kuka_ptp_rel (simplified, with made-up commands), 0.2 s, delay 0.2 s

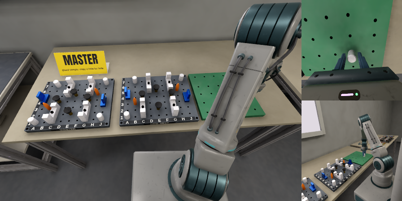R joints 19 34 -29 106 23 46 -63, 435 -326 49, 0 1 -100, 5 -100 0, 37. Torso joints 496. Base. Head -1 54. Camera -4 149 647, 58 -1 -81, -1 -100 0

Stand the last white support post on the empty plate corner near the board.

PTP_REL {A1 -0.05, A2 0.14, A3 0.04, A4 -0.05, A5 -0.01, A6 0.03, A7 0.05}
GRIP(0.4)
